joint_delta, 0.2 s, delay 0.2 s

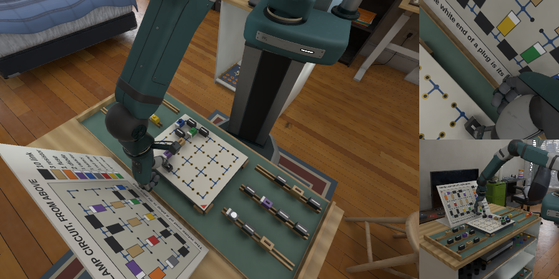R joints 16 64 73 43 -7, 597 -141 64, -60 10 -80, 79 -13 -60, 24, tips 15 36 125, 23 74 99, 5 76 105. Torso joints 716. Base. Camera 784 68 599, -53 -20 -83, -43 90 5

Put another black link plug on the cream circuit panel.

R500469518511500501t497499500i500500500m500501500 B500500500
